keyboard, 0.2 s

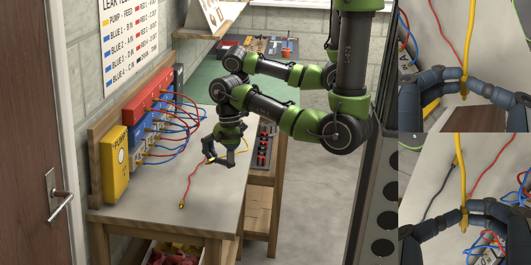R 121 621 1534, -31 95 -10, -85 -32 -41, 4, tips 0 -11 126, 12 10 131, -12 10 131. L 56 622 1222, -31 90 31, 61 44 -66, 4, tips 0 10 126, 12 -11 130, -12 -12 130. Base. Camera 1614, 1 40 92, 100 -2 0

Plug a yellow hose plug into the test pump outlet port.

R> x4 L> x4 B 0 23 0.0
